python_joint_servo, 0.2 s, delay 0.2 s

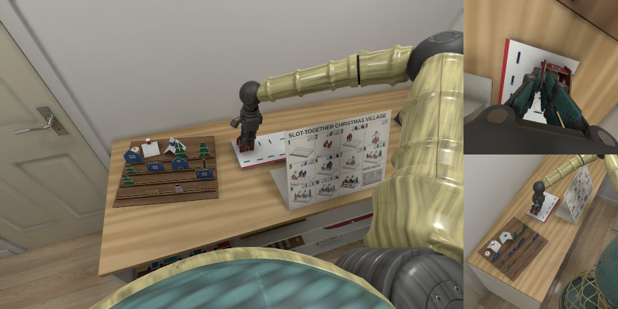R joints 109 57 50 106 94 64 -37, 699 -359 83, -1 1 -100, 99 -14 -1, 12. Torso joints 745. Base. Head -24 49. Camera 123 -32 741, 61 -26 -75, -40 -92 0
arm.servo_j([1.905, 0.990, 0.870, 1.858, 1.647, 1.124, -0.650])
arm.gripper.move(0.012)
torso.move(0.745)
base.move(0.000, 0.000, 0.000)
head.move(-0.411, 0.847)

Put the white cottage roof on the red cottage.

arm.servo_j([1.947, 0.997, 0.910, 1.871, 1.677, 1.190, -0.770])
